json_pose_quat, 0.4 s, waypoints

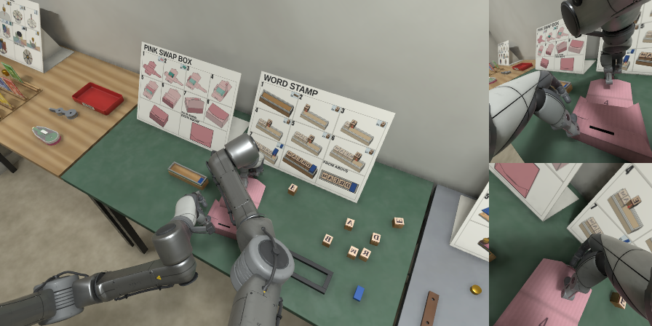R 789 -6 13, -25 -1 -97, 97 1 -25, 14, tips 16 29 123, 18 72 124, 7 47 80, -11 43 71. L 613 58 55, 40 -20 -90, -76 -62 -20, 14, tips 16 -29 122, 18 -72 123, 7 -47 80, -11 -43 71. Base. Camera 220 -265 918, 55 26 -79, 36 -93 -6
{"right": {"position": [0.789, -0.006, 0.013], "rotation": [0.086, -0.696, -0.707, 0.089], "gripper": 0.014, "thumb": [0.016, 0.029, 0.123], "index": [0.018, 0.072, 0.124], "middle": [0.007, 0.047, 0.080], "ring": [-0.011, 0.043, 0.071]}, "left": {"position": [0.613, 0.058, 0.055], "rotation": [0.002, 0.870, -0.437, 0.229], "gripper": 0.014, "thumb": [0.016, -0.029, 0.122], "index": [0.018, -0.072, 0.123], "middle": [0.007, -0.047, 0.080], "ring": [-0.011, -0.043, 0.071]}, "base": [0.000, 0.000, 0.000]}

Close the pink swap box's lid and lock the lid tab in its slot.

{"right": {"position": [0.786, -0.007, 0.012], "rotation": [0.086, -0.698, -0.705, 0.089], "thumb": [0.016, 0.029, 0.122]}, "left": {"position": [0.614, 0.058, 0.045], "rotation": [-0.004, 0.870, -0.437, 0.229], "gripper": 0.022, "thumb": [0.015, -0.022, 0.126], "index": [0.017, -0.072, 0.123], "ring": [-0.011, -0.044, 0.072]}}
